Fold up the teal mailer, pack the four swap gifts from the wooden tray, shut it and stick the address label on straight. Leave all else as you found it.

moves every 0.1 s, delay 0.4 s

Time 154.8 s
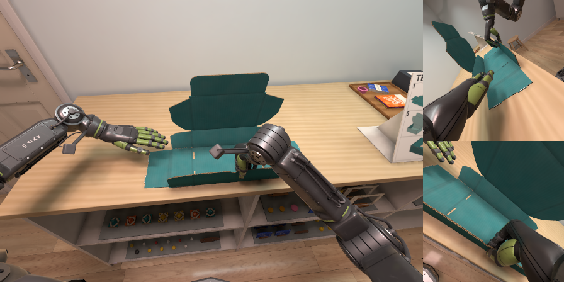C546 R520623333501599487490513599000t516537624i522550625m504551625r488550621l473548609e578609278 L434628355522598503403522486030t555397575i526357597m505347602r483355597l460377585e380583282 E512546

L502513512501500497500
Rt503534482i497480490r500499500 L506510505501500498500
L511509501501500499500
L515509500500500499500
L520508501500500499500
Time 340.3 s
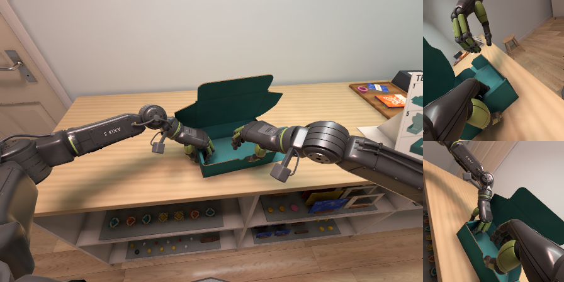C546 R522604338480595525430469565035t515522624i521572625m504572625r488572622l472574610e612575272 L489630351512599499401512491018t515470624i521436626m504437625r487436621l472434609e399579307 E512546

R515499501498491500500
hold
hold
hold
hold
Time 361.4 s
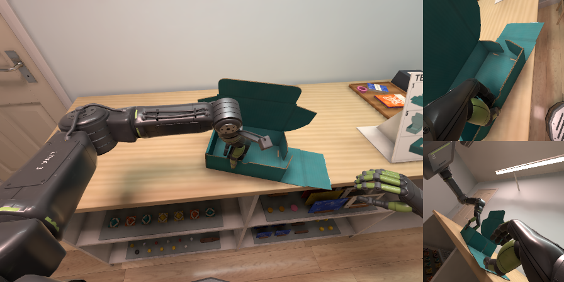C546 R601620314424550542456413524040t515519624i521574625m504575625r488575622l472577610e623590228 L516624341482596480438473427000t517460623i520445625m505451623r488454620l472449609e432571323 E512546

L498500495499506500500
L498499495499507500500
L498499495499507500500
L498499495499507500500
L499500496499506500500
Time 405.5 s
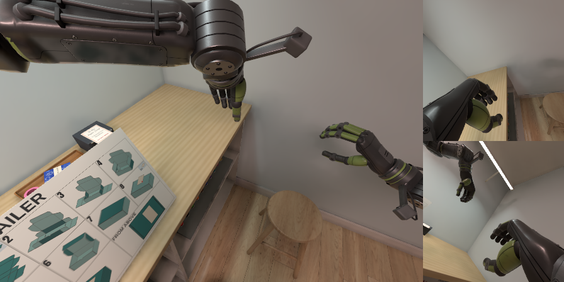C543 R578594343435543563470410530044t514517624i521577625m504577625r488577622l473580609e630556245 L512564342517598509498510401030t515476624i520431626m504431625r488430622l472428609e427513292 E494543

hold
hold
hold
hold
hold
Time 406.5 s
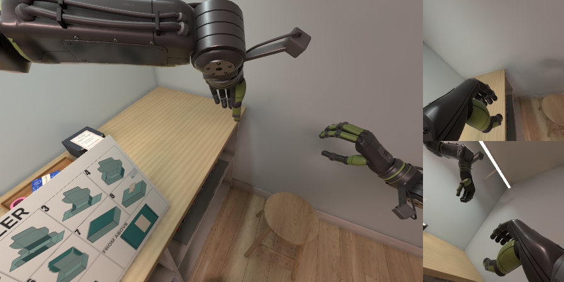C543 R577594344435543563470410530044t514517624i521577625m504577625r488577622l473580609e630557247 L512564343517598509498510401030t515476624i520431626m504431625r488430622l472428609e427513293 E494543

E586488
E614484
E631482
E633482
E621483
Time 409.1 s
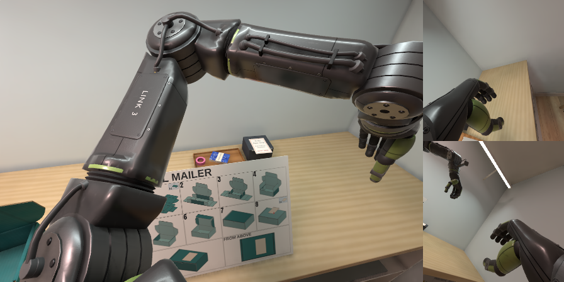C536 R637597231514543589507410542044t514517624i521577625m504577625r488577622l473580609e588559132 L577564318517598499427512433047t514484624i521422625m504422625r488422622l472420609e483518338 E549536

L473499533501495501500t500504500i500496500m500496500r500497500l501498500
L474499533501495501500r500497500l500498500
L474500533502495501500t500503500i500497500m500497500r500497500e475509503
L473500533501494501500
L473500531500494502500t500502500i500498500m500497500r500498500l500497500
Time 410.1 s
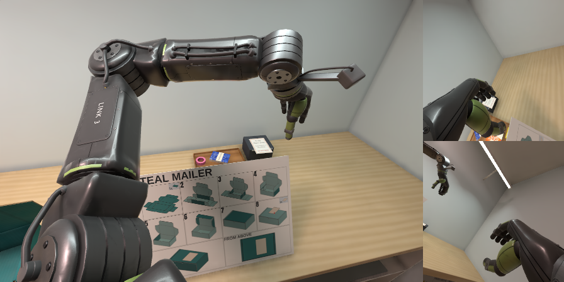C536 R637597230514543589507410542044t514517624i521577625m504577625r488577622l473580609e589559131 L549565355513599506441512420063t515492624i521414625m504414625r488414622l473412609e453528346 E549536

L472506530500494502500t500503500i500497500m500498500r500498500l500498500
L471507528500495503500r500498500l500497499
L470507527500495503500t500502500i500498500m500497500r500497500l500497499e483510497
L469508526500494502500l500497499
L471507524500494502500t500501500
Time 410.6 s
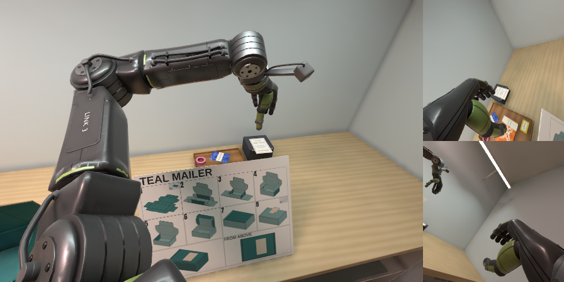C536 R637597230514543589507410542044t514517624i521577625m504577625r488577622l473580609e589559131 L534568371508599506450510414070t515495624i521411625m504411625r488411622l472410609e442535346 E549536

L482505514
hold
hold
hold
L499498499
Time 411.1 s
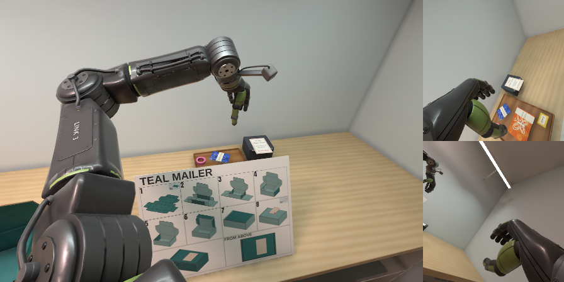C536 R637597230514543589507410542044t514517624i521577625m504577625r488577622l473580609e589559131 L519572386503600506458507409074t515498624i521409625m504408625r488408622l472407608e433542344 E549536

hold
L492503501499499500500t500501500i500499500
L482512504498496501500
L474518506497495501500r500499500l500499500
L472519507497495501500
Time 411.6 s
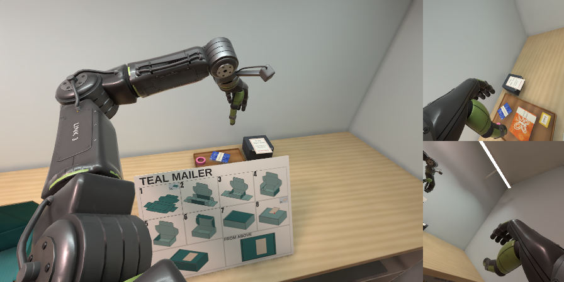C536 R637597230514543589507410542044t514517624i521577625m504577625r488577622l473580609e589559131 L518572386503600507458507409075t515498624i521409625m504408625r488408622l472407608e433542344 E549536

L472519508497495501500t500501500i500499500m500499500
L473520508497495501500
L473520507497494501500r500499500l500498499
L474518506497494501500
L474518506497495501500t500501500i500499500m500499500
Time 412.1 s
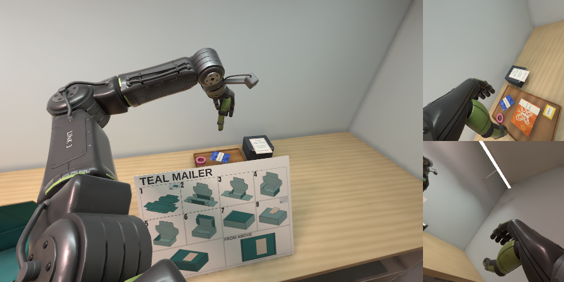C536 R637597230514543589507410542044t514517624i521577625m504577625r488577622l473580609e589559131 L508580389501600502465503406076t515499624i521408625m504408625r488407622l473407608e427548342 E549536

L473518506497495501500
L472518507497495501500m500499500r500499500l499497499
L473519507496495501500
L479515505497496501500l499497499
L490507502499498501500
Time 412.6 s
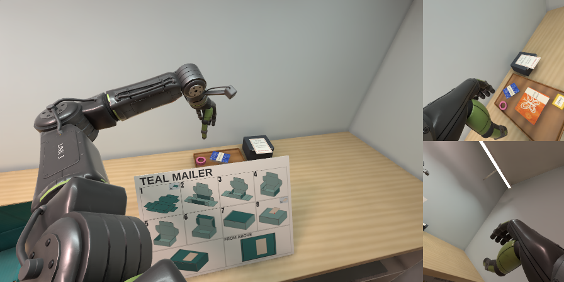C536 R637597230514543589507410542044t514517624i521577625m504577625r488577622l473580609e589559131 L493592393500600496475496403078t515500624i521407625m504407625r488406622l473408608e419556339 E549536

hold
hold
hold
hold
L500498499
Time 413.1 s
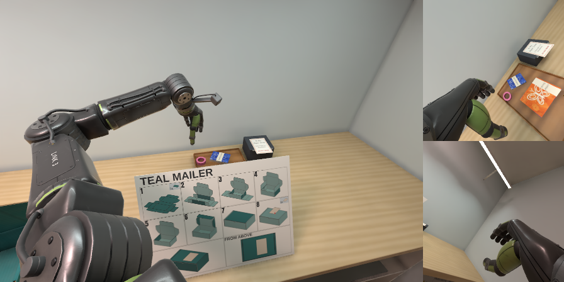C536 R637597230514543589507410542044t514517624i521577625m504577625r488577622l473580609e589559131 L483599395498600491481491402079t515500624i521406625m504406625r488405622l472405607e415561335 E549536

L501498499
hold
hold
hold
Lt500502500i500497500m500499500
Lt500510499i500488497m500493499r500497499l500499500
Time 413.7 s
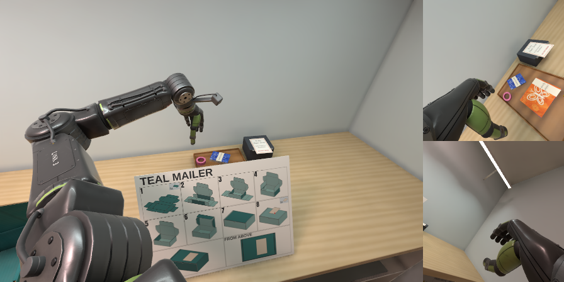C536 R637597230514543589507410542044t514517624i521577625m504577625r488577622l473580609e589559131 L484599395498600492481491402079t515500624i521406625m504406625r488405622l472404607e415561335 E549536

Lt500522494i499480493m500485496r500488496l500493497
Lt501528487i500474487m500475490r500476490l498483490
Lt501525485i500476485m500476488r500473488l498475482
Lt500515487m500479487r500476487l498478481
Li500492494l499487487
Lr500494495
Ll499496496
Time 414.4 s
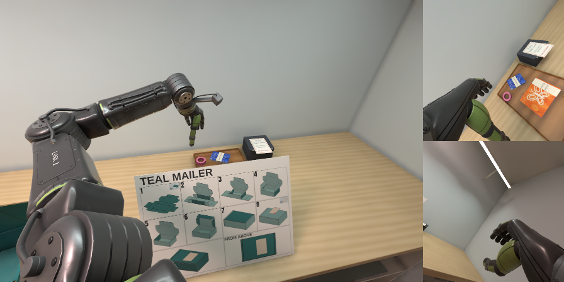C536 R637597230514543589507410542044t514517624i521577625m504577625r488577622l473580609e589559131 L484599395498600492481491402096t515521619i521386618m504391621r487393618l472398604e415561335 E549536

R497493499 L508504501500498500500t500499501i500502501m501500500r500503503l500501501
R494483498 L523514504501495500500t500493505i500505503m500503501
R492476498 L532521505501493500500t500496505i500505505m500505505r500505504l501504504
R491475498 L534523505501492500500t500497504r500505504
R491475498 L531523504501492499500t500495504i500504503m500508508r500506504l501504504
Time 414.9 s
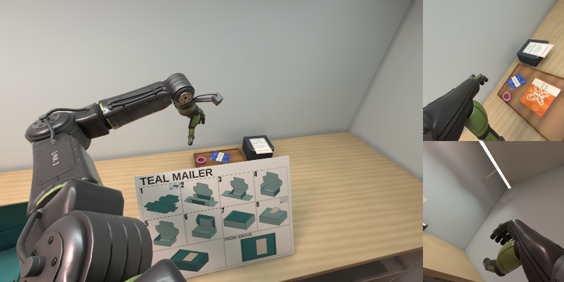C536 R637597230514543589507410542044t514517624i521577625m504577625r488577622l473580609e589559131 L484599395498600492481491402096t515536606i521370607m504370608r487369605l470376585e415561335 E549536

R490474498 L527523502501492499500t500497502i500507505m500505504r500505504
R490473498 L522524501501492500500t500493505m500506504r500505504l500504503e528491512
R490473497 L518525501501492500500t500493504i500504503m500506503r500505504
R491473496 L515524500502493500500t500493504i500505504m500505504r500505504l500502502e522505509
R491474497 L512526498503494500500t500499500i500505503m500504503r500504503
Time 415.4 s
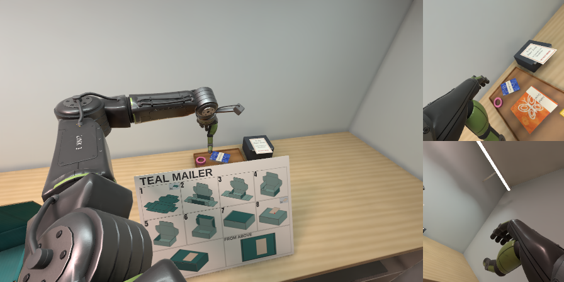C536 R633585230514543589507410542044t514517624i521577625m504577625r488577622l473580609e583554127 L499610398499600492494492400096t515530612i521376612m504376614r487376611l472383593e428553344 E549536

R490474497 L510527496503496500500t500501500i500505503m500503503r500504502l499500500
R490474497 L509527495503496500500t500499500r500502501
R491473497 L507527494504496500500t500497502i500502501m500502501r500502501
R491474498e488496495 L506528492504496500500t500497501i500502501m500502500
R492480498 L504522493503497500500t500491503i500505502m500504501e515505503
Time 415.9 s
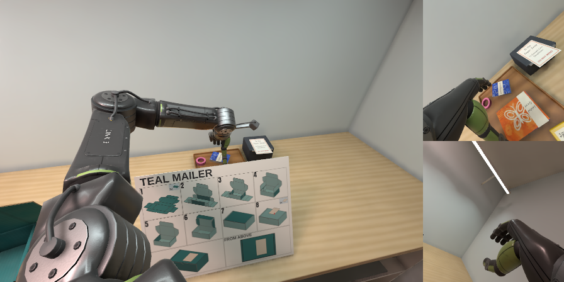C536 R629572229514543589507410542044t514517624i521577625m504577625r488577622l473580609e576549123 L510625398500600495508495400096t515521618i521384619m504384620r488384617l472389597e442554349 E549536

L501510496t500499500i500501500m500501500
R498497499 L500500499t500494502i500503501m500502501
Lt500502500i500498500m500499500
Lt500495502i500501501m500501501
L499504499t500502499i500498499m500499500r500501501l500501501
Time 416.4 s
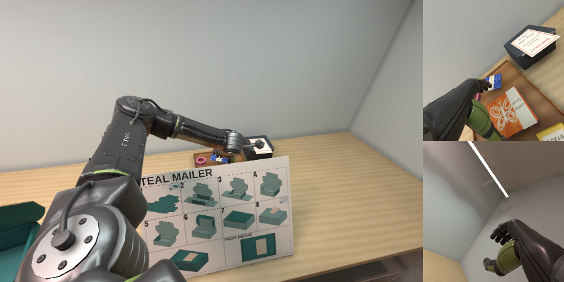C536 R624559228514543589507410542044t514517624i521577625m504577625r488577622l473580609e570545120 L513639395499600500515500401096t515519619i521388621m504388622r488387618l472389598e451558352 E549536

L499513499t500503499i500499500
L499517498t500502500i500500501m500501500r500502501l500502501
Re500500500 L500516498t500495502i500504502e502512500
L499513499t500499501i500503501
L498509499t500502499i500500499m500499500
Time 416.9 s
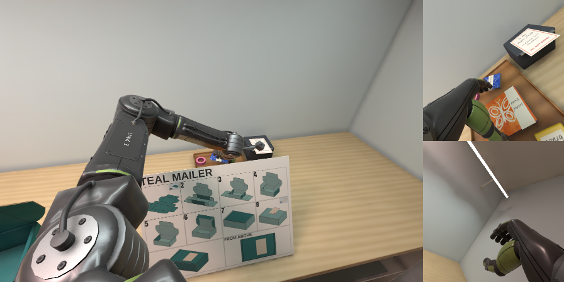C536 R624558228514543589507410542044t514517624i521577625m504577625r488577622l473580609e570544120 L514641395500600501515501401096t515513621i521390622m504389623r488387618l471390598e451558352 E549536

L499506499t500503499i500498499m500500501
L499506499l500500501
L500504500t500499501m500500499r500501500
L500502500t500493502i500503501m500502500
Lt500499500i500501500
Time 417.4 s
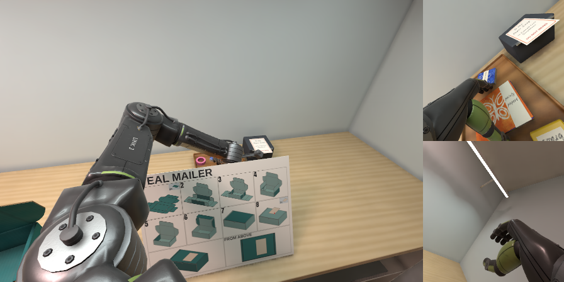C536 R624558228514543589507410542044t514517624i521577625m504577625r488577622l473580609e570544120 L514649395500600501515501401096t515515621i521392622m504390623r488389619l472392599e453562352 E549536

Lm500499500
Lt500497501i500501500m501500500
Lt500492502i500503501m500501500
Lt500486503i500506502m500503500
Lt500485503i500506502m500504501r500504502l500504503
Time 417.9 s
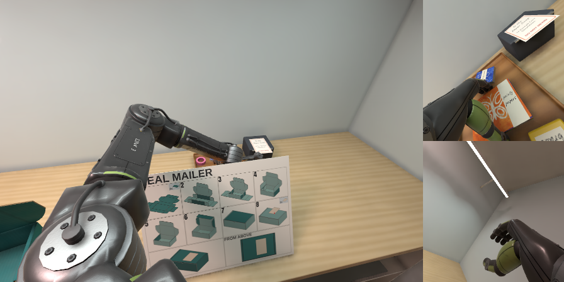C536 R624558228514543589507410542044t514517624i521577625m504577625r488577622l473580609e570544121 L514651395500600501515501401096t515514621i521392622m504390623r488390619l472392600e454564352 E549536

L498501500500500500500
Lt501484504i500507503m500505502r500507502l501506504
L498502501m500505502
Lt501486504i500508503
Li500509503r500503501
Lt501484503i499511503m500504502l500501500
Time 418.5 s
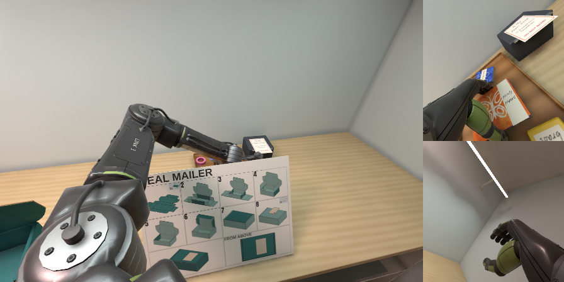C536 R624558228514543589507410542044t514517624i521577625m504577625r488577622l473580609e570544121 L514651395500600501515501401096t514509623i521396624m504392623r488392620l471394601e454563353 E549536

L498502500m500503501
L498501500
L498499501
L498496501
L498492501
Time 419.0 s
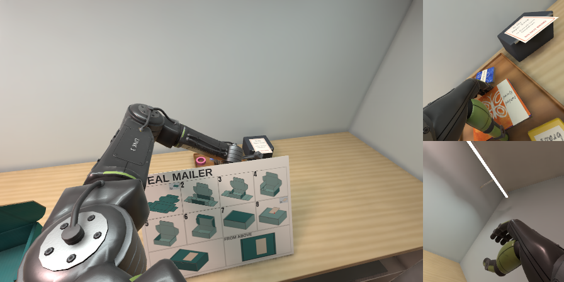C536 R624558228514543589507410542044t514517624i521577625m504577625r488577622l473580609e570544121 L514650395500600501515501401096t514508624i521395625m504395625r488396622l473400604e454563353 E549536

L499488500
L499485500
L498482500
L499485501t499484503i500510503
L499492501
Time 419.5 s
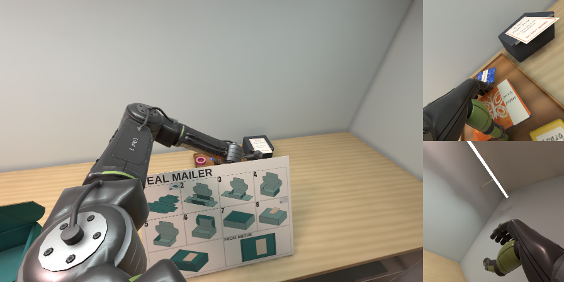C536 R624558228514543589507410542044t514517624i521577625m504577625r488577622l473580609e570544120 L514649395500600501515501401096t515508624i521396625m504396625r488396622l473404606e453563352 E549536

hold
hold
L497485501500502500500
L494471503500504500500
L494467503500506500500
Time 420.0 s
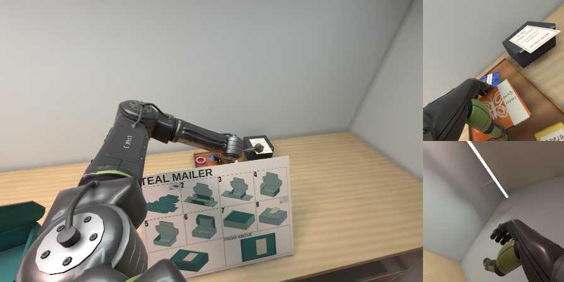C536 R624558228514543589507410542044t514517624i521577625m504577625r488577622l473580609e570544121 L514642395500600501515501401096t515508624i521396625m504396625r488396622l473404606e450561352 E549536

L494469502500506500500
L494470502499505500500e485490495
L494470502499505500500
L495470500500505500500
L494471499500506500500
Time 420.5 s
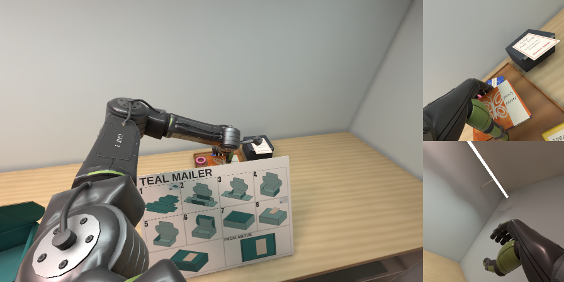C536 R624558228514543589507410542044t514517624i521577625m504577625r488577622l473580609e569544120 L512635396500600501511501401096t514508624i521396625m504396625r488396622l473404606e445558350 E549536

L494473498500508500500m500501500r500503501
L495474498500510500500
L495475496500511500500
L496475496500511500500
L497475495500511500500
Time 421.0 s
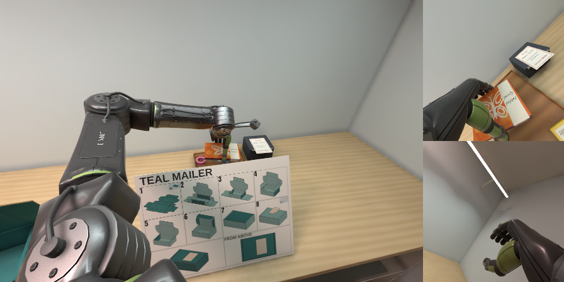C536 R624558228514543589507410542044t514517624i521577625m504577625r488577622l473580609e570544120 L509617397500600500499500400096t514508624i521396625m504396625r488396622l473403606e437554348 E549536

L497475495500512500500
L497476496500512500500
L497477496500511499500
L497478495500511500500
L496478494500511500500
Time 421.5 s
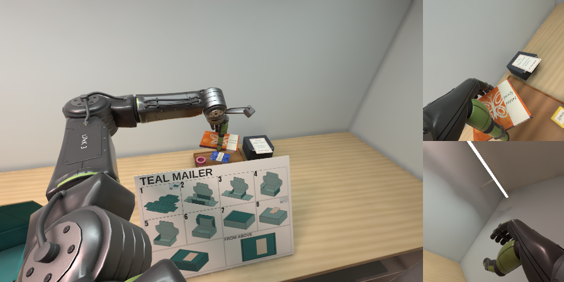C536 R624558228514543589507410542044t514517624i521577625m504577625r488577622l473580609e570544120 L507604395500600501479500402096t514508624i521396625m504396625r488396622l473403606e429554344 E549536

L496478494500511500500
L496479494499511500500
L496478494499511500500
L496479493500511500500
L495479491500511500500
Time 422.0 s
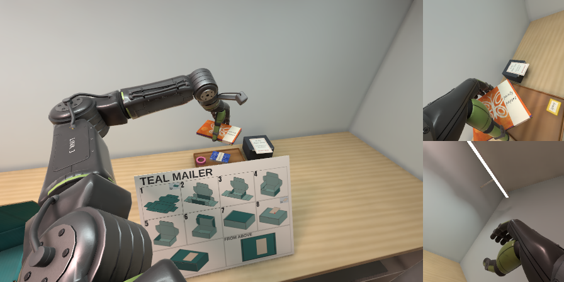C536 R624558228514543589507410542044t514517624i521577625m504577625r488577622l473580609e570544120 L506591393500600501458501409096t514508624i521396625m504396625r488396622l473403606e424554342 E549536

L494480490500510500500
L494480489500510500500
L495479488500511500500
L494480487500511500500
L493482487500510500500
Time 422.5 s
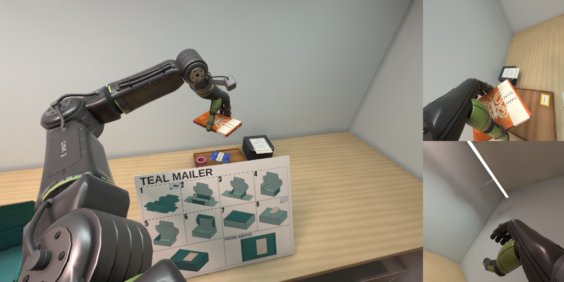C536 R624558228514543589507410542044t514517624i521577625m504577625r488577622l473580609e570544120 L503580389500600500440500420096t514508624i521396625m504396625r488396622l473403606e422555340 E549536

L496489491
L499496497499502500500
hold
L500499500500500500500
hold
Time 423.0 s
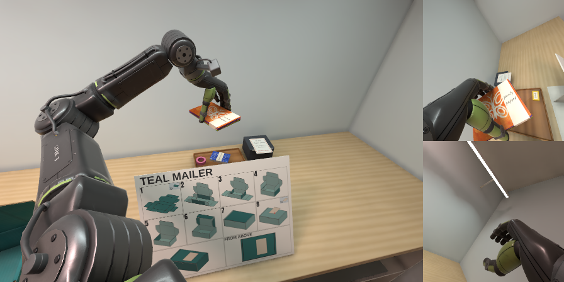C536 R624558228514543589507410542044t514517624i521577625m504577625r488577622l473580609e570544120 L500570383500600501425501434096t514508624i521396625m504396625r488396622l473402606e420555339 E549536

B500500504
B500500511
B500500520
B500500527
B500500535
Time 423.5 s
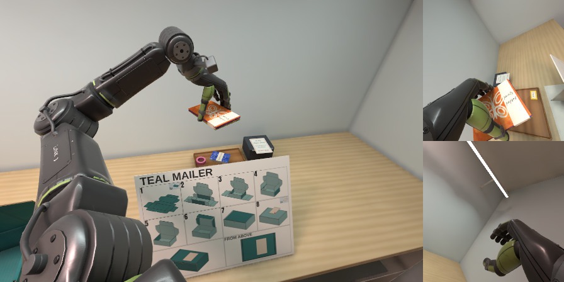C536 R624558228514543589507410542044t514517624i521577625m504577625r488577622l473580609e570544120 L500569382500600500424500435096t514508624i521396625m504396625r488396622l473402606e420555339 E549536

B500500542
B500500549
B500500555
B500500561
B500500566
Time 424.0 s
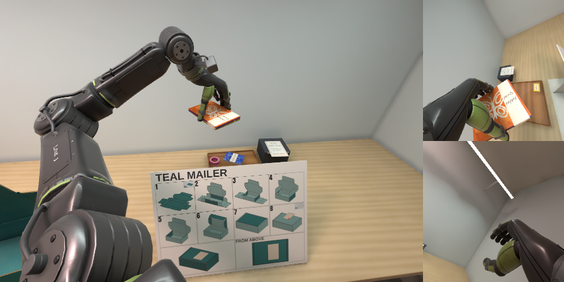C536 R624558228514543589507410542044t514517624i521577625m504577625r488577622l473580609e568544119 L500569383500600500424500435096t514508624i521396625m504396625r488396622l473402605e421555340 E549536

B500500571
B500500573
B500500577
B500500580
B500500582
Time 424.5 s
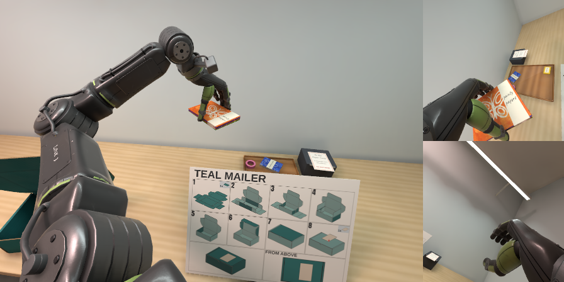C536 R624558228514543589507410542044t514517624i521577625m504577625r488577622l473580609e567544118 L500569383500600500424500435096t514508624i521396625m504396625r488396622l473402605e423555341 E549536

B500500581
B500500581
B500500581
B500500579
B500500577
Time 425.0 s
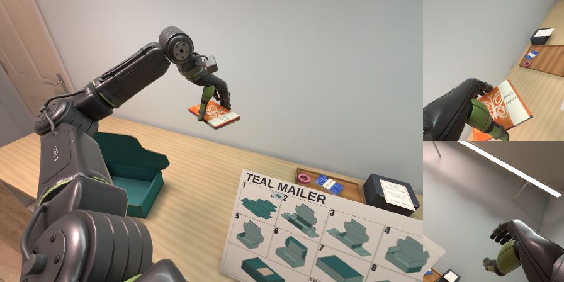C536 R624558228514543589507410542044t514517624i521577625m504577625r488577622l473580609e567544118 L500569383500600500424500435096t514508624i521396625m504396625r488396622l473402605e423555341 E549536

B500500573
B500500569
L500499499t499485503i499511503m500501500r501504501 B500500565
B500500560
B500500554
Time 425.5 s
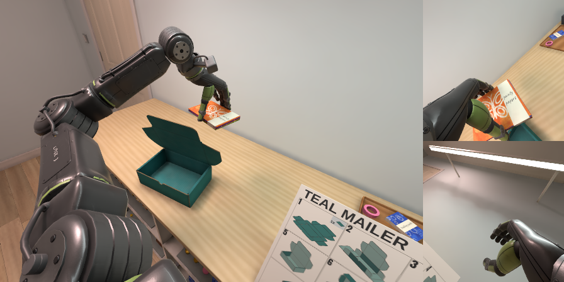C536 R624558228514543589507410542044t514517624i521577625m504577625r488577622l473580609e567544118 L500569383500600500424500435096t514508624i521396625m504396625r488396622l473402605e423555341 E549536

B500500547
B500500540
Lt501484503i499509502r500503501 B500500533
B500500526
B500500518
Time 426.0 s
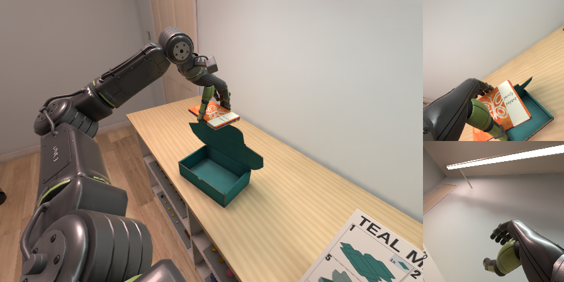C536 R624558228514543589507410542044t514517624i521577625m504577625r488577622l473580609e568544119 L500569382500600500424500435096t513509624i521397625m504396625r488397622l473402605e422555340 E549536

Lt501484503i500508502m500503501r500501500 B500500509
hold
hold
L500518500
L500536500500499500500
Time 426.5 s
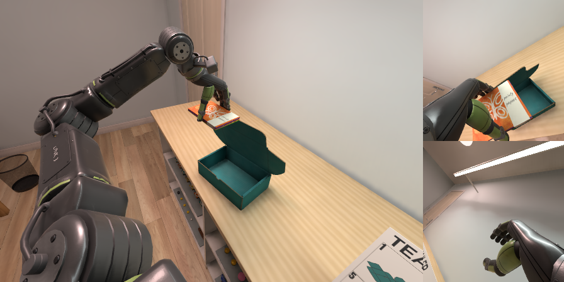C536 R624558228514543589507410542044t514517624i521577625m504577625r488577622l473580609e570544120 L500569382500600500424500435096t514509624i520398625m504396625r488397623l473402605e420555339 E549536

L500542499
L501540499500499500500
L501538499500498500500
L502536499
L503534500
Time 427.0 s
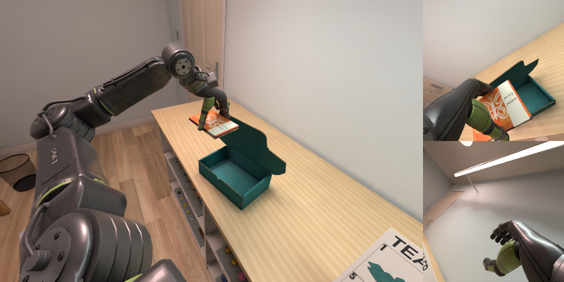C536 R624558228514543589507410542044t514517624i521577625m504577625r488577622l473580609e570544121 L500580383500600500424500435096t514509624i521398625m504397626r488397622l473402605e417557337 E549536

L504532503
L506530506
L508529507
L510527508
L511526508t502483503i500506501r500502500
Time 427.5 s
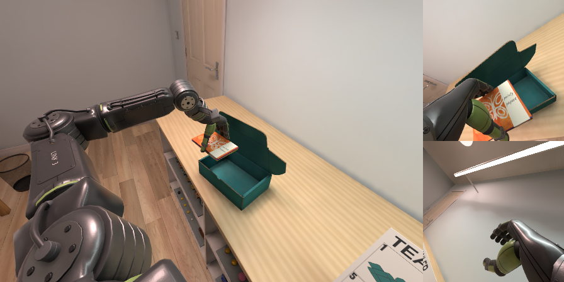C536 R624557228514543589507410542044t514517624i521577625m504577625r488577622l473580609e570544121 L501600383500600500426500433096t514509624i521398625m504397626r488397622l473402605e414560335 E549536

L511526508
L511525509
L513525510e519497512
L514523510
L510513507t499484503r500502501
